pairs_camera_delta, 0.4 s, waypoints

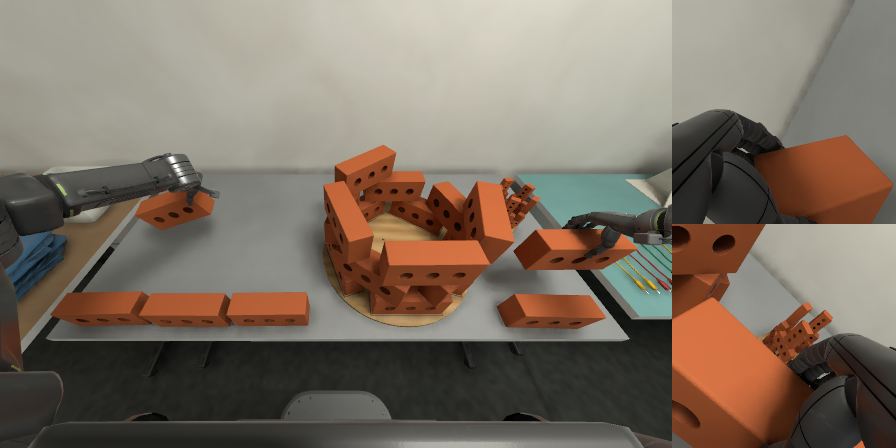R 574 43 530, -1 67 74, -5 -74 67, 53, tips 12 6 105, 18 72 105, 4 72 105, -10 72 102, -23 72 92. L -434 -88 680, -48 56 67, 10 80 -59, 53, tips 13 -9 104, 17 -75 105, 3 -75 105, -11 -75 102, -23 -70 92. Base. Head 0 49. Camera 659, 0 -66 -75

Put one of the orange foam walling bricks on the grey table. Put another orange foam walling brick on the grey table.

R: position x=-1 y=+69 z=+79 rotation rx=+0.1 ry=+0.1 rz=+0.1 grip=-15 thumb thumb_x=+3 thumb_y=+44 thumb_z=-13 index index_x=-1 index_y=-23 index_z=-3 middle middle_x=+0 middle_y=-15 middle_z=-3 ring ring_x=+0 ring_y=-7 ring_z=-1 little little_x=+0 little_y=-2 little_z=+0 | L: position x=-79 y=+60 z=+52 rotation rx=-3.6 ry=-6.5 rz=+10.6 grip=-15 thumb thumb_x=+2 thumb_y=-42 thumb_z=-15 index index_x=+0 index_y=+26 index_z=-3 middle middle_x=+1 middle_y=+15 middle_z=-2 ring ring_x=+1 ring_y=+7 ring_z=+0 | base forward=+0 left=+0 turn_left=+0.0
